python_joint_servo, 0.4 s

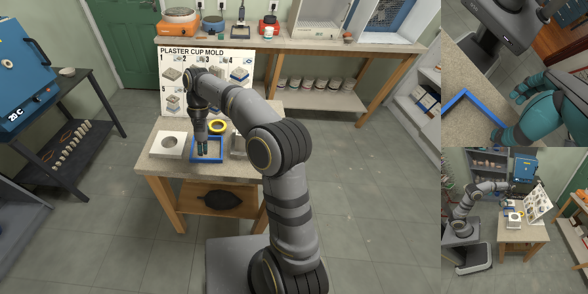R joints -9 31 19 72 2 97 -146, 443 174 106, 27 -3 -96, -96 10 -27, 49, tips 13 9 104, 18 70 106, 4 70 105. Torso joints 492. Base. Head -5 49. Camera 17 153 580, 65 -5 -76, -8 -100 0
arm.servo_j([-0.163, 0.537, 0.340, 1.250, 0.034, 1.686, -2.551])
arm.gripper.move(0.049)
arm.move_thumb(0.013, 0.009, 0.104)
arm.move_index(0.018, 0.070, 0.106)
arm.move_middle(0.004, 0.070, 0.105)
torso.move(0.492)
base.move(0.000, 0.000, 0.000)
head.move(-0.081, 0.860)

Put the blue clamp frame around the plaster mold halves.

arm.servo_j([-0.160, 0.571, 0.339, 1.352, 0.019, 1.556, -2.568])
arm.move_index(0.017, 0.070, 0.106)
arm.move_middle(0.004, 0.071, 0.105)
head.move(-0.083, 0.860)
